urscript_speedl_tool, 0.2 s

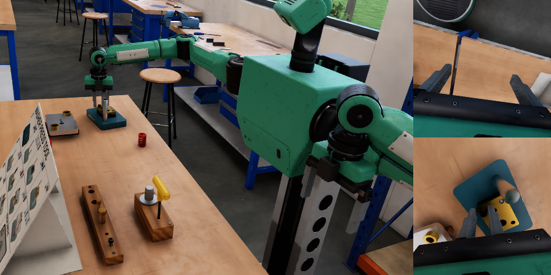R -390 644 1562, 1 100 0, 97 -1 26, 22. L 285 420 617, 0 100 0, 51 0 -86, 110. Base. Camera 1592, 5 43 90, 99 -11 0

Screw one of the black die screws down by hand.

speedl(in_tool([0.002, 0.003, -0.002, -0.01, 0.01, -1.94]), a=5) # right
rq_move(205) # right
speedl(in_tool([0.000, 0.000, 0.000, 0.00, 0.00, 0.00]), a=5) # left
rq_move(0) # left
set_base([0.000, 0.000, 0.00])
